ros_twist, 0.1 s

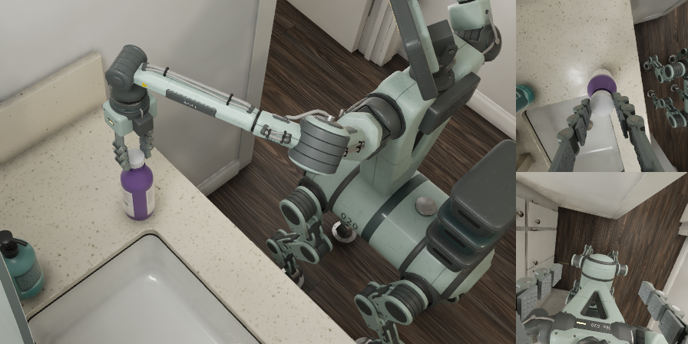R 407 28 1160, 0 0 -100, 0 -100 0, 116. L 320 630 1030, 0 0 -100, -3 -100 0, 36. Camera -318 1062 2100, 35 -45 -82, -69 -71 10

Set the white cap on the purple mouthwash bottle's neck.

right_twist: {linear: {x: 0.000, y: 0.000, z: 0.000}, angular: {x: 0.00, y: 0.00, z: 0.00}}
right_gripper: {position: 0.116}
left_twist: {linear: {x: 0.003, y: -0.008, z: -0.011}, angular: {x: 0.00, y: 0.00, z: 0.00}}
left_gripper: {position: 0.000}
